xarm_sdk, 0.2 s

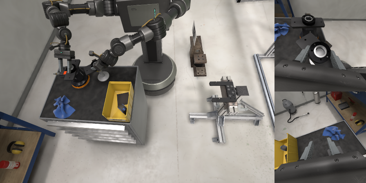R 613 -442 1054, 73 -11 -67, -15 -99 0, 46. L 511 -295 979, -29 -71 -64, -92 38 0, 66. Camera 1118 170 1772, -45 -18 -87, -11 98 -15
right.set_servo_cartesian([613.4, -441.7, 1053.9, -179.8, -47.9, -8.5])
right.set_gripper_position(354)
left.set_servo_cartesian([510.7, -294.8, 979.3, -179.9, -50.4, -112.4])
left.set_gripper_position(514)

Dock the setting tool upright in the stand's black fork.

right.set_servo_cartesian([613.1, -440.6, 1054.5, -179.9, -47.9, -8.4])
left.set_servo_cartesian([510.3, -248.0, 990.5, -179.9, -51.0, -109.0])
left.set_gripper_position(437)
